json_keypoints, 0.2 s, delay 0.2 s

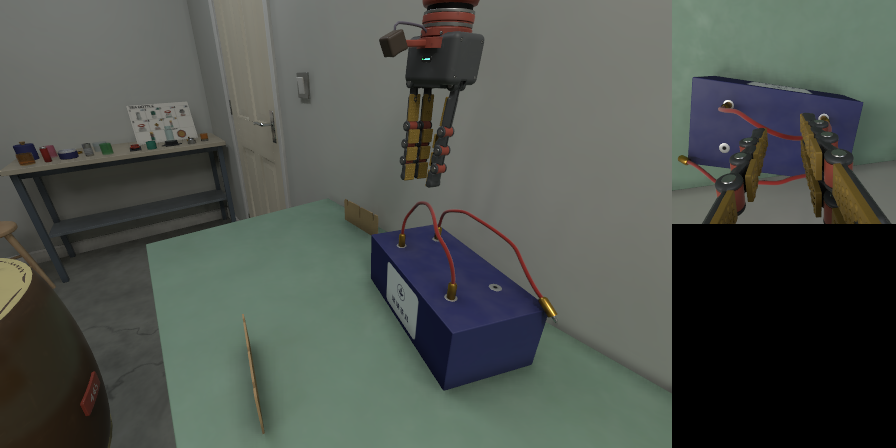R 742 -44 292, -7 2 -100, -9 100 2, 31. Base. Camera 446 -439 433, 31 85 -43, 93 -36 -4
{"arm": {"points": [750.2, -46.1, 411.9, 743.8, -69.6, 291.6, 739.5, -18.4, 292.8]}, "base": [0.0, 0.0, 0.000]}

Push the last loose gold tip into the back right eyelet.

{"arm": {"points": [749.8, -74.5, 412.3, 740.6, -97.2, 292.0, 749.1, -46.6, 292.8]}}
